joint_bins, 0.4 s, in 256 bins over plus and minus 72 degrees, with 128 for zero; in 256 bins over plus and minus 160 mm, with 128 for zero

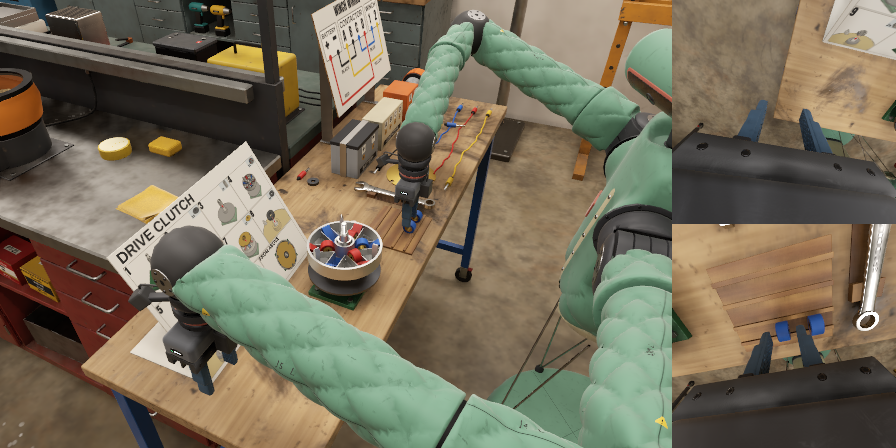R joints 109 23 -101 123 -77 78 -84, 545 74 49, 0 0 -100, 0 -100 0, 34. L joints -1 104 12 97 105 -98 10, 612 724 198, 0 0 -100, 0 -100 0, 46. Torso joints 505. Base. Camera 253 1045 807, 36 -70 -61, -90 -44 -2

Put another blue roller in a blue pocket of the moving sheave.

127 128 127 128 126 127 129 79 128 128 128 128 128 128 128 107 128 128 128 128
